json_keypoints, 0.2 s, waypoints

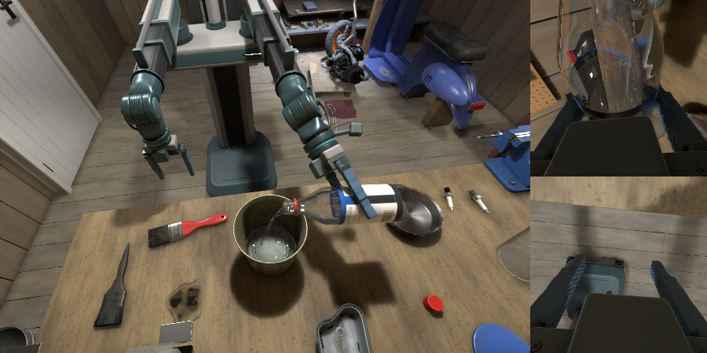R 670 -149 944, 0 0 -100, 0 -100 0, 80. L 943 283 1080, 84 35 -42, -46 1 -89, 71. Camera 1150 80 1514, -60 5 -80, 13 99 -3
{"right": {"points": [669.9, -148.9, 1063.7, 669.7, -99.0, 943.7, 669.7, -199.0, 943.8]}, "left": {"points": [842.3, 241.4, 1131.4, 921.9, 283.5, 1040.1, 963.2, 282.8, 1120.8]}}

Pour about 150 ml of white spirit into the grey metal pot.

{"right": {"points": [669.8, -148.8, 1063.7, 669.6, -98.9, 943.7, 669.6, -198.9, 943.8]}, "left": {"points": [842.0, 241.3, 1131.9, 923.8, 283.4, 1044.9, 960.7, 282.7, 1116.8]}}
